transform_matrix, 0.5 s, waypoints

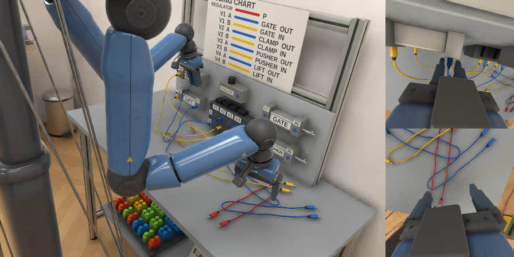R 401 -319 130, 32 12 -94, 35 -94 0, 94. L 638 245 213, 34 0 -94, 0 -100 0, 25. Base. Camera -240 -741 702, 59 65 -48, 77 -64 8
right matrix: 0.882 0.347 0.320 0.401 0.325 -0.938 0.120 -0.319 0.342 -0.002 -0.940 0.130; gripper: 0.094
left matrix: 0.939 0.003 0.343 0.638 0.003 -1.000 0.000 0.245 0.343 0.001 -0.939 0.213; gripper: 0.025
base: 0.000 0.000 0.000

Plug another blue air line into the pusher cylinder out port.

right matrix: 0.882 0.347 0.320 0.402 0.325 -0.938 0.120 -0.319 0.342 -0.002 -0.940 0.130
left matrix: 0.940 0.003 0.342 0.617 0.003 -1.000 0.000 0.248 0.342 0.001 -0.940 0.238
